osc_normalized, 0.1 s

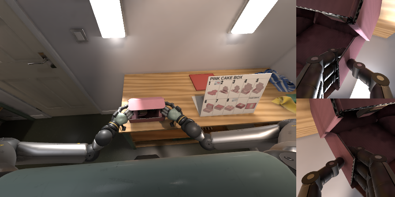R 471 -128 960, 85 49 -21, -44 87 23, 0, tips 0 -11 144, 23 7 146, 0 6 147, -23 6 147. L 468 93 957, 87 -46 -20, 41 88 -25, 0, tips 0 11 144, 23 -5 146, 0 -7 146, -23 -8 146. Base. Head -4 54. Camera 125 -5 1503, 59 -4 -81, -7 -100 0

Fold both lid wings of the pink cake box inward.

[-0.016, 0.000, -0.040, -0.002, -0.096, 0.003, 1.00, 0.000, 0.000, 0.000, 0.000, 0.000, 0.000, 0.000, 0.000, 0.000, 0.000, 0.000, 0.000, -0.013, 0.004, -0.041, 0.004, -0.087, 0.001, 1.00, 0.000, 0.000, 0.000, 0.000, 0.000, 0.000, 0.000, 0.000, 0.000, 0.000, 0.000, 0.000, 0.000, 0.000, 0.000, 0.000, 0.000]
